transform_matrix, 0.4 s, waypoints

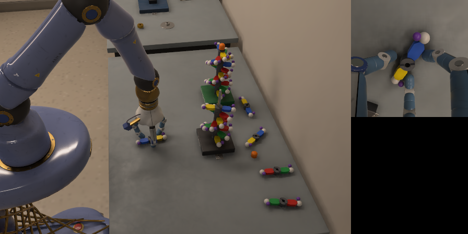R 419 112 797, 0 0 -100, -10 100 0, 46, tips 0 -31 146, 27 15 147, -27 15 146. Base. Camera 380 -711 1675, 11 72 -69, 99 -15 0
matrix: -0.995 -0.098 0.002 0.419 -0.098 0.995 -0.001 0.112 -0.002 -0.001 -1.000 0.797; gripper: 0.046; thumb: 0.000 -0.031 0.146; index: 0.027 0.015 0.147; middle: -0.027 0.015 0.146
base: 0.000 0.000 0.000

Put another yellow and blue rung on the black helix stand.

matrix: -0.995 -0.097 0.002 0.419 -0.097 0.995 -0.001 0.112 -0.002 -0.001 -1.000 0.797; gripper: 0.033; thumb: 0.000 -0.025 0.146; index: 0.019 0.012 0.147; middle: -0.021 0.012 0.146
